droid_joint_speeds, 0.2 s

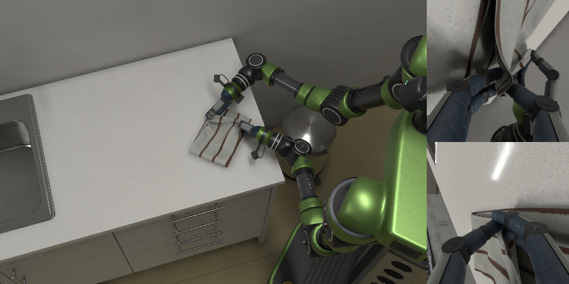R joints 11 22 59 89 -86 67, 650 -114 46, 32 69 -65, 0 -68 -73, 0, tips 0 -2 144, 12 0 146, -12 9 145. L joints -54 4 76 -105 -58 -52, 537 -130 43, 84 -22 -50, 55 30 78, 0, tips 0 9 145, 12 -2 147, -12 -2 147. Torso joints 737. Camera 148 768 1951, 21 -38 -90, -88 -48 -1

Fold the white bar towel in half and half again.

[0.03, 0.02, -0.04, 0.02, -0.01, -0.03, 1.00, 0.000, 0.000, 0.000, 0.000, 0.000, 0.000, 0.000, 0.000, 0.000, -0.02, 0.04, -0.07, -0.05, -0.01, -0.01, 1.00, 0.000, 0.000, 0.000, 0.000, 0.000, 0.000, 0.000, 0.000, 0.000, 0.000]
